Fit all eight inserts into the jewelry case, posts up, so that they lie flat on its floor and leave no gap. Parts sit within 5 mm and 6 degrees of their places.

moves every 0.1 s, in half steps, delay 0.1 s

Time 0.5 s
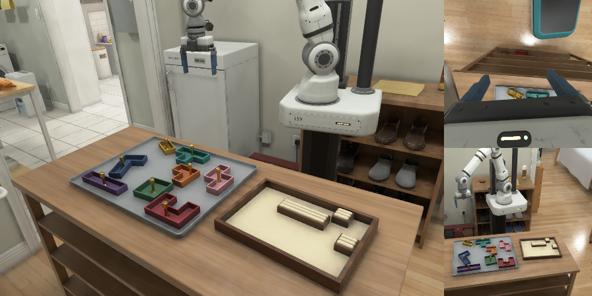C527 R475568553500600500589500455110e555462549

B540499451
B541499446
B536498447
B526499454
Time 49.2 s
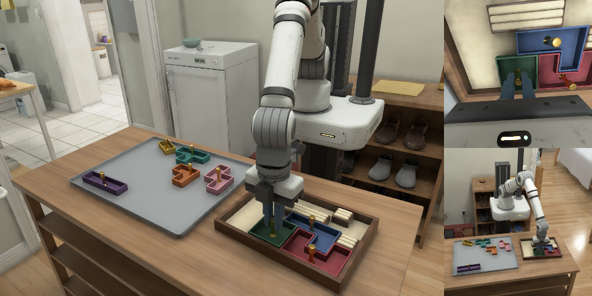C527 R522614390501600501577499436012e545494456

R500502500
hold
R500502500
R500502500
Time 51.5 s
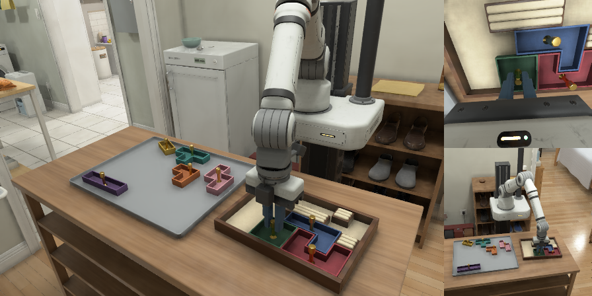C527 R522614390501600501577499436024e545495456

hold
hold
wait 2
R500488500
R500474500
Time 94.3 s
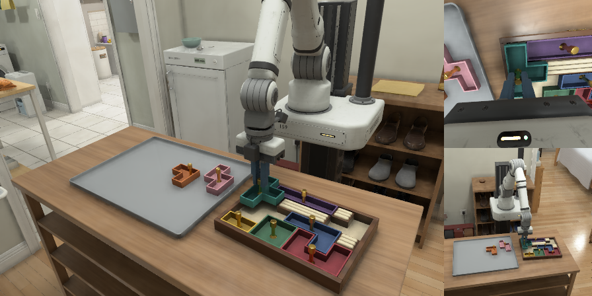C527 R518610425501600499577499436012e544477476

R500508500
R500508500
R500506500
R500506500
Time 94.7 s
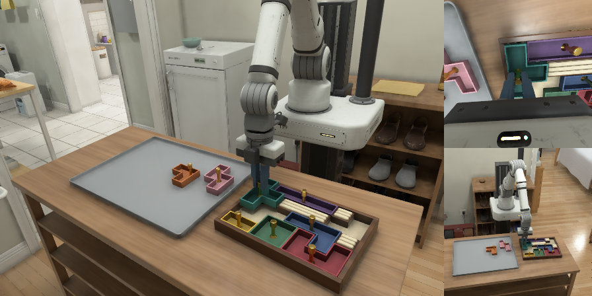C527 R518612425501600499577499436012e544478475

R499506502
R499506502
R500506500
hold
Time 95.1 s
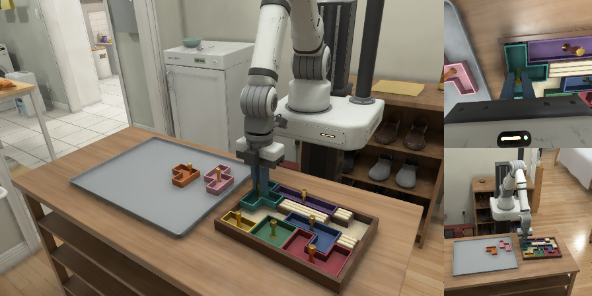C527 R518613425501600499577499436012e543479474

R500504500
hold
R500502500
R500502500
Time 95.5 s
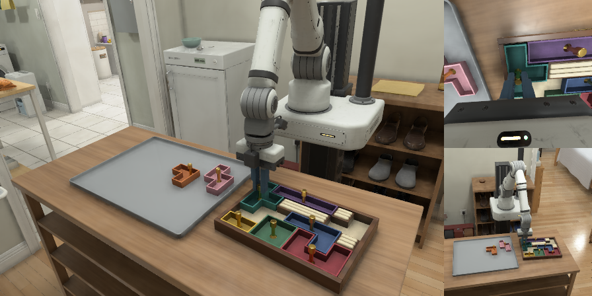C527 R518614425501600499577499436012e543479473

hold
R500502500
R500504500
R500500500
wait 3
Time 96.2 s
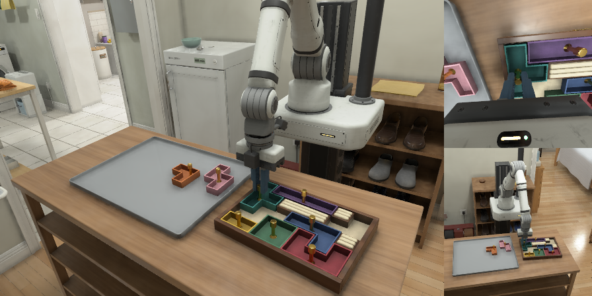C527 R518614425501600499577499436012e543479473

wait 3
R502500501
R502500504
hold
R503500502
hold
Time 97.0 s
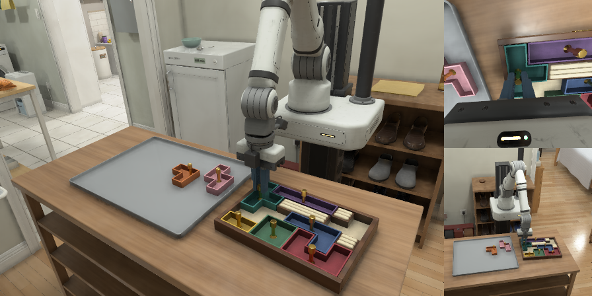C527 R518614425501600499577499436012e543479473

R503500502
hold
hold
R500500503500500500520
hold
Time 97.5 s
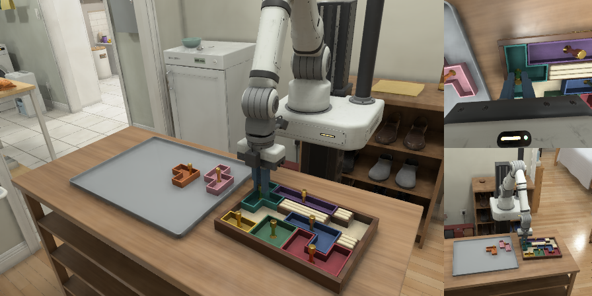C527 R519614426500600499577499436012e543479474

hold
hold
hold
hold
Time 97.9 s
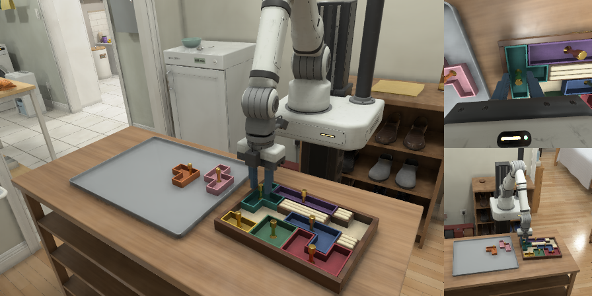C527 R519614426500600499577499436032e543479474

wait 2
R500496500
R500490500
R500484500
R500478500500502500500
R500472500500506500500
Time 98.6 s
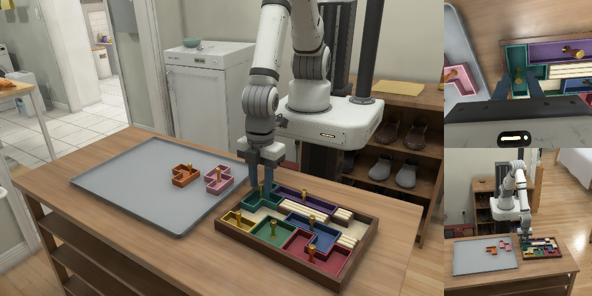C527 R519612426500600499577499436032e544478475

R500468500500510500500
R499464502500522500500
R498460503500532500500
R491462508500536500500
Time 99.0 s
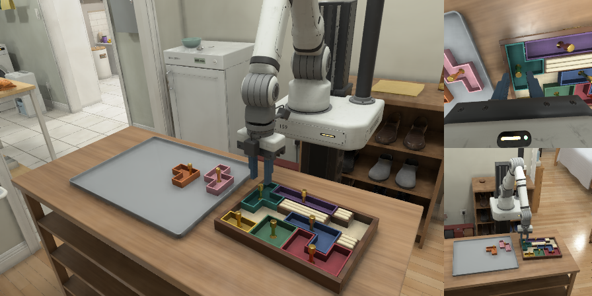C527 R518605426500600499568499427032e546474480

R486466515500538500500
R480474520500538500500
R475482524500538500500
R473490527501538498500
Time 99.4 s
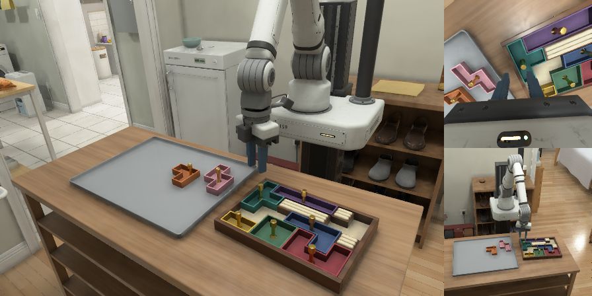C527 R516599429500600499549499413032e547471484

R470496527501536498500
R470498527502536501500
R470500527502538501500
R470500527500538500500
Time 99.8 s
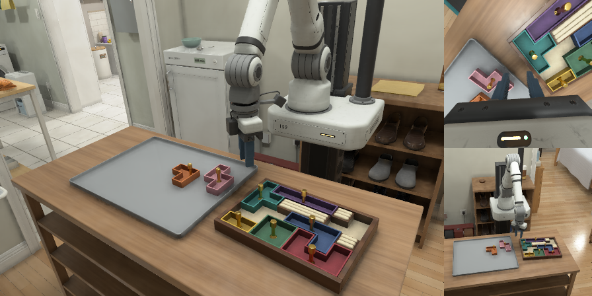C527 R509597435500600499520500402032e544470488

R470500527500536500500
R471498529500536500500
R471500529500538500500
R471500529500538500500
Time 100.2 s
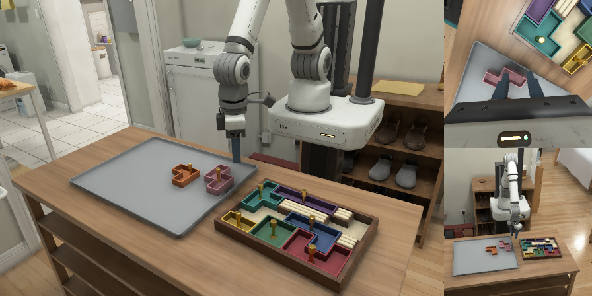C527 R503597441500600499493499400032e541470491

R470500527502538501500
R471502529502538501500
R471504529500536500500
R473510527500536500500
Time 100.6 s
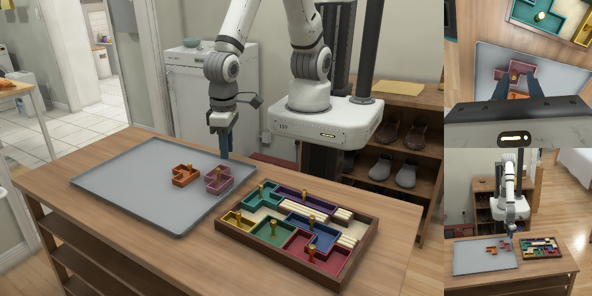C527 R497598446500600500469500405032e539470492

R475516524500536500500
R481524518500532500500
R489528512500524500500
R494526505
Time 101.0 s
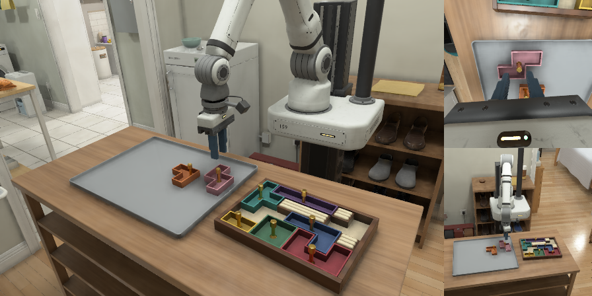C527 R492601451500600500446500416032e535471493

R499522502500504500500
R500516500
R500512500
hold
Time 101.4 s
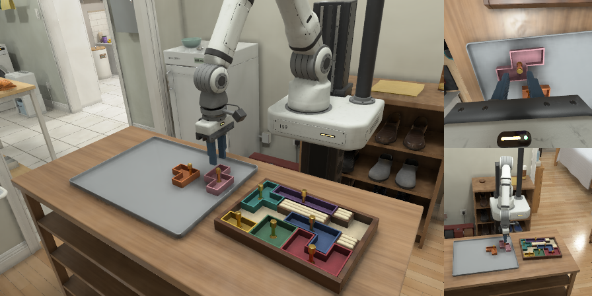C527 R491606451500600500441500419032e532474491

hold
hold
R502512497
R502524494
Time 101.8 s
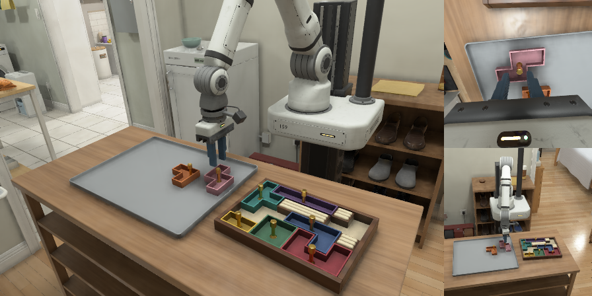C527 R491607451500600500441500419032e532474491

R499530494
R498530496
R498528499500500503500
R500526500
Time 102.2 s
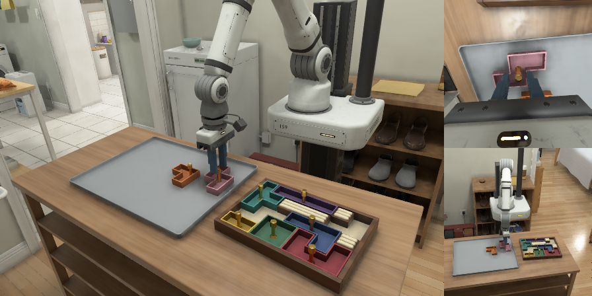C527 R491612450500600500441500419032e529477487

R502516501
R500506500
hold
hold
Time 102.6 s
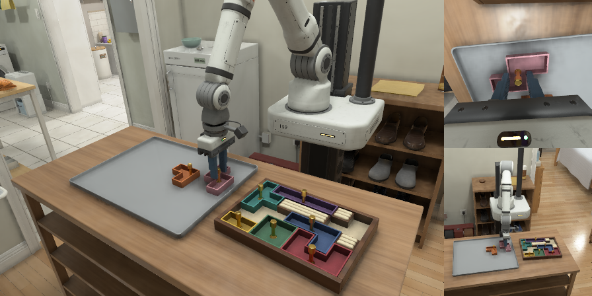C527 R491616450499600500441499419032e527479485

R500500500500498500474
hold
hold
hold
hold
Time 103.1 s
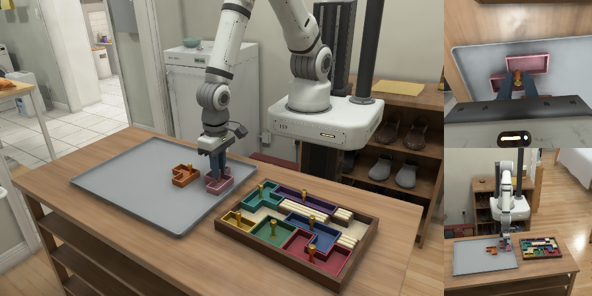C527 R491616450499600500442499419015e527479485

hold
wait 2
R500494500
R500490500
R500484500
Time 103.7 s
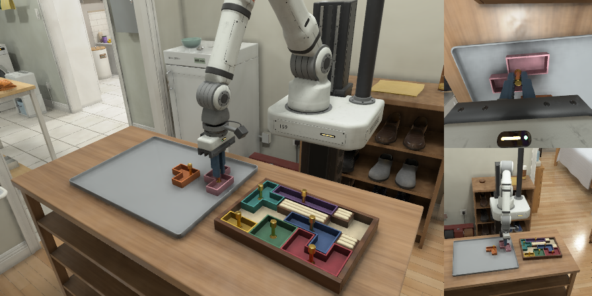C527 R491616450499600500442499419012e528479486

R500478500
R500472500
R500468500
R500464500500496500500
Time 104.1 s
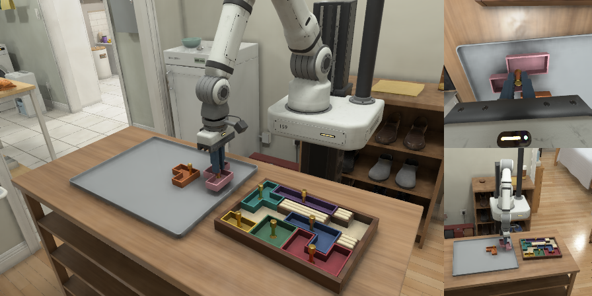C527 R491611450499600500442499419012e530476488

R500458500500490500500
R504456498501478498500
R506458492501470498500
R510466483500464500500
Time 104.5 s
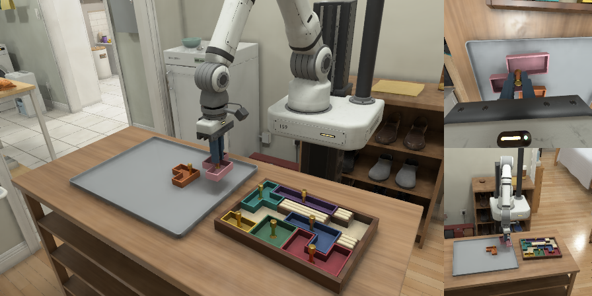C527 R491603450499600500449499414012e534473492

R515472474500464500500
R519482467500464500500
R521492461500464500500
R523498462500464500500
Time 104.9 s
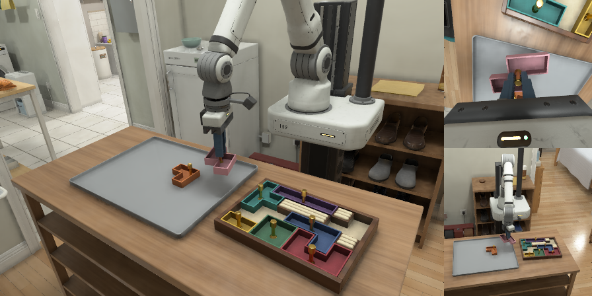C527 R494597445499600500472500404012e538471492

R523500462498464499500
R523500462498464499500
R523500462500464500500
R523498462500464500500
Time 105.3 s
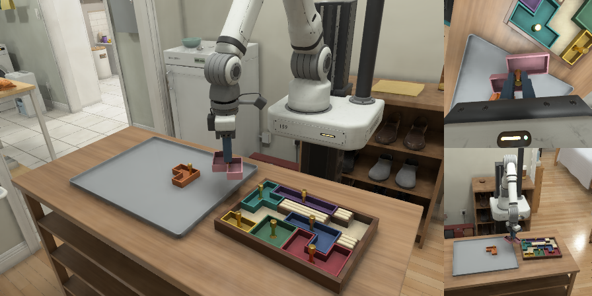C527 R500597436500600499502499400012e540472487

R521498461500466500500
R521498461498466499500
R521500461498464499500
R521500461500464500500
